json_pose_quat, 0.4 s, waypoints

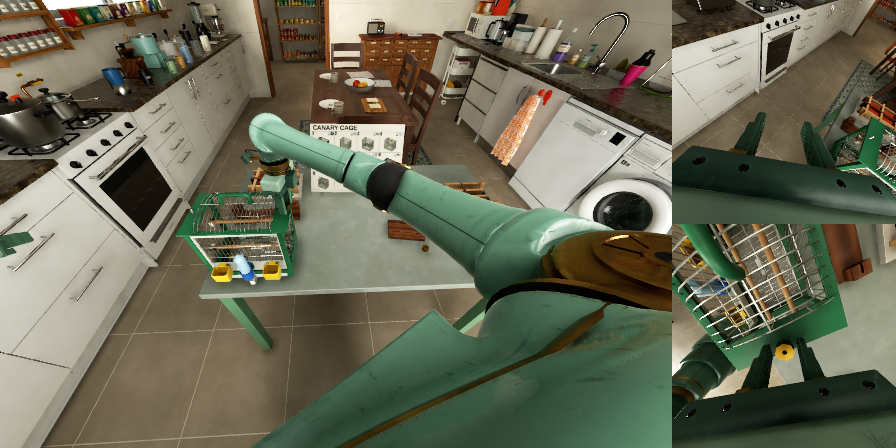R 580 -174 259, 0 -1 -100, 74 -68 0, 34. L 628 331 375, 82 0 -57, 0 -100 1, 50. Base. Head -33 47. Camera 103 -43 694, 57 -36 -74, -54 -84 0
{"right": {"position": [0.580, -0.174, 0.259], "rotation": [0.002, 0.915, 0.402, -0.002], "gripper": 0.034}, "left": {"position": [0.628, 0.331, 0.375], "rotation": [0.002, 0.885, 0.004, 0.465], "gripper": 0.050}, "base": [0.000, 0.000, 0.000], "head": [-0.568, 0.827]}

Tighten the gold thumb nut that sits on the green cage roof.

{"right": {"position": [0.580, -0.175, 0.260], "gripper": 0.015}, "left": {"position": [0.627, 0.331, 0.375]}}
